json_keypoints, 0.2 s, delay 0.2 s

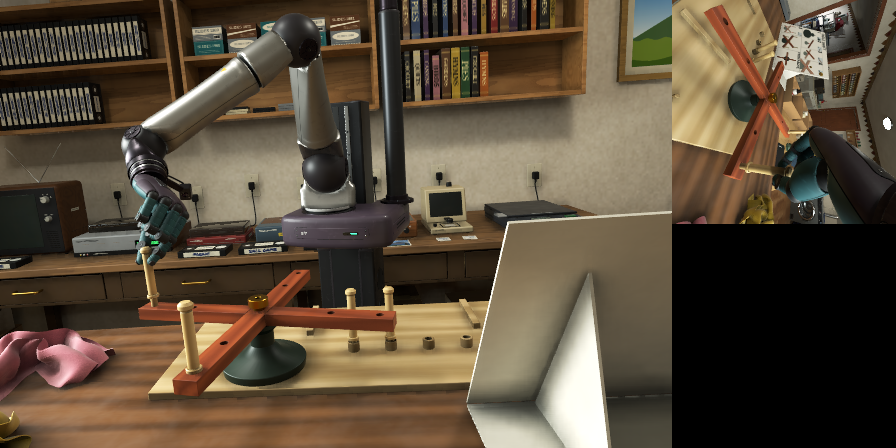R 605 -96 180, 62 -8 -78, 17 98 3, 1, tips 15 35 125, 16 59 126, 6 44 68, -10 41 61, -21 40 55. Base. Camera 1166 421 348, -92 -34 -19, -33 94 -7
{"arm": {"points": [531.1, -86.3, 274.2, 603.4, -106.7, 180.0, 607.0, -85.9, 180.6], "thumb": [15.2, 35.2, 125.0], "index": [15.6, 58.6, 126.1], "middle": [6.3, 44.2, 68.0], "ring": [-9.6, 41.0, 60.6], "little": [-21.2, 40.3, 54.5]}, "base": [0.0, 0.0, 0.000]}

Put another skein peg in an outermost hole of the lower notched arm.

{"arm": {"points": [530.7, -86.9, 270.8, 603.0, -106.7, 176.6, 606.5, -86.9, 177.2], "thumb": [15.9, 42.6, 122.9], "index": [16.6, 51.8, 123.9], "middle": [6.3, 44.1, 68.5], "ring": [-9.8, 40.7, 60.8], "little": [-20.8, 40.3, 54.4]}, "base": [-0.1, 0.2, 0.000]}
